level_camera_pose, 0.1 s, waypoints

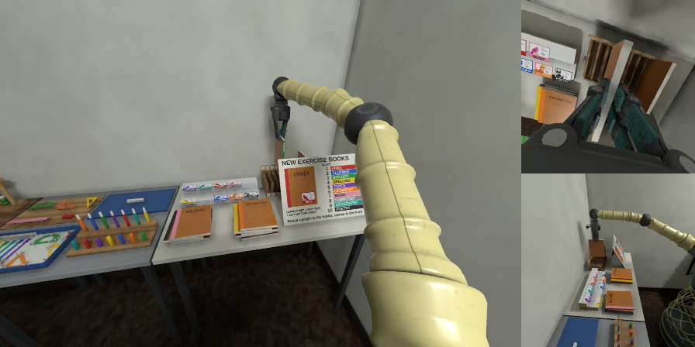R 101 281 940, 2 100 1, 98 -2 18, 11. Base. Head -29 28. Camera 604, 0 47 88, 100 0 0
R525570485502600501598498518011 B500500500 E500500

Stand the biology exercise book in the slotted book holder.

R525570485502600502598498518000 B500500499 E502501
